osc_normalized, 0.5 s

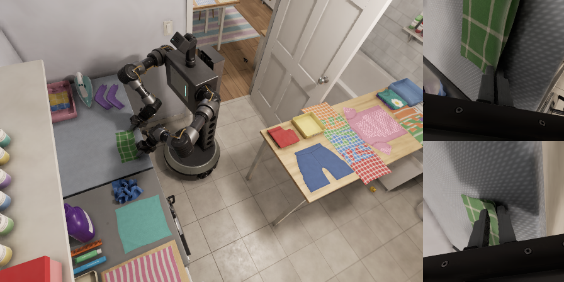R 510 -26 860, 65 -17 -74, -72 19 -67, 14. L 563 180 859, 64 -17 -75, -72 19 -67, 2. Base. Camera 758 1024 2238, -40 -40 -83, -80 59 9

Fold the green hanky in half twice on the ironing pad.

[-0.056, -0.145, 0.021, 0.000, 0.000, 0.000, 0.74, 0.000, 0.000, 0.000, 0.000, 0.000, 0.000, 0.94, 0.000, 0.000, 0.000]
